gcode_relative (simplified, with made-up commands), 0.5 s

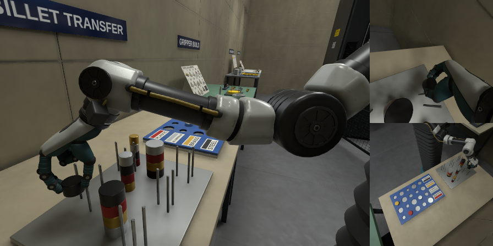R 651 -133 93, 0 0 -100, 96 29 0, 30, tips 16 25 124, 25 68 125, 6 72 125, -9 40 59, -21 40 53. Base. Camera 406 158 339, 7 -94 -34, -100 -8 3

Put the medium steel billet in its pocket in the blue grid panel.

G91 G1 X-38.5 Y-56.5 Z50.3 A-0.2 B-0.1 C10.7 S15.2
M100 (thumb) -1.8 -9.8 5.2
M100 (index) 0.0 5.6 1.8
M100 (middle) 0.6 4.1 1.4
M100 (ring) -1.0 1.8 -1.4
M100 (little) -0.5 1.5 -1.8
